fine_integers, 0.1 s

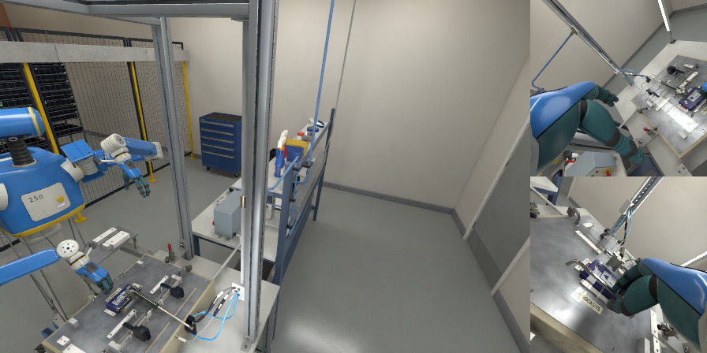R 547 -72 1013, 10 1 -99, 99 8 10, 13, tips 15 34 125, 21 62 125, 4 62 125. L 508 179 1352, 0 0 -100, -100 0 0, 96, tips 15 12 123, 21 -106 124, 4 -106 125. Base. Camera 1418 -423 1930, -37 81 -45, 90 44 5
54707,-7175,101334,20769,22598,1146,1338,1494,3356,12470,2104,6207,12543,422,6181,12524,50826,17900,135210,22205,-22201,-24,9600,1514,1193,12311,2123,-10562,12426,406,-10615,12531,0,0,0

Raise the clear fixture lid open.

54708,-7174,101341,20768,22597,1147,400,1492,3865,12471,2105,5696,12544,422,5669,12524,50830,17885,135214,22212,-22210,-16,9600,1514,1193,12311,2123,-10562,12426,406,-10615,12531,0,0,0
